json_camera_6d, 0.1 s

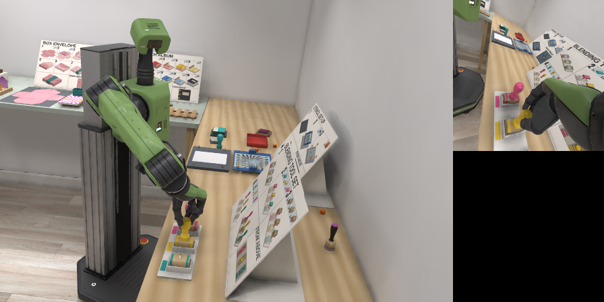R -109 180 1029, -13 89 43, 63 -26 73, 18, tips 15 29 124, 24 60 125, 6 63 125, -10 43 56. Base. Camera 675, 10 -92 -39
{"arm": {"position": [-0.109, 0.180, 1.029], "rotation": [-0.766, -0.364, 0.530, 0.630, -0.262, 0.732], "gripper": 0.018, "thumb": [0.015, 0.029, 0.124], "index": [0.024, 0.060, 0.125], "middle": [0.006, 0.063, 0.125], "ring": [-0.010, 0.043, 0.056]}, "base": [0.000, 0.000, 0.000]}

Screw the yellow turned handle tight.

{"arm": {"position": [-0.109, 0.184, 1.030], "rotation": [-0.704, -0.415, 0.577, 0.695, -0.235, 0.679], "gripper": 0.003, "thumb": [0.020, 0.060, 0.112], "index": [0.021, 0.048, 0.120], "middle": [0.005, 0.046, 0.118], "ring": [-0.010, 0.044, 0.056]}, "base": [0.000, 0.000, 0.000]}
